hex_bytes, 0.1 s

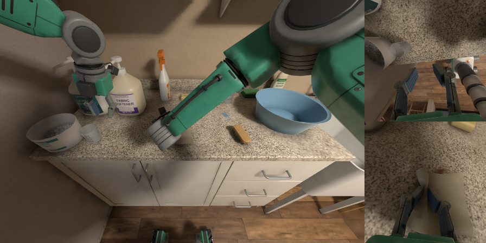R -56 411 383, -2 72 70, 100 0 3, 8. L -262 252 322, -20 98 0, 98 20 0, 34. Base. Head 0 42. Camera 1338, 0 67 74, 100 0 0

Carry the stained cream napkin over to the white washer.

8098197FC7FF7FB807EF4800800800800800800B45800800800800800
